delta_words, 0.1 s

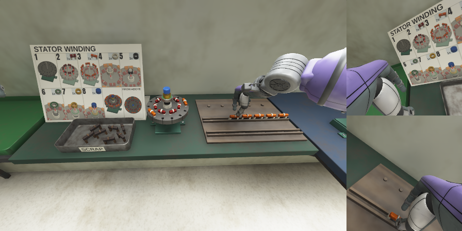R 251 329 409, 0 100 0, -3 0 100, 9, tips 15 29 124, 15 64 125, 6 44 74, -10 40 66. L -434 179 273, 0 100 0, 46 0 -89, 21, tips 15 -22 124, 15 -71 125, 6 -43 74, -10 -40 66. Base. Head -3 41. Camera 383, 0 66 75, 100 0 0

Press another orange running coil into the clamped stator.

R down 15 tipaway 0 close 2t499502500i500498500m500500499r500500499 L right 0 close 1t500500500i500500500m500500499r500500500 B500500500
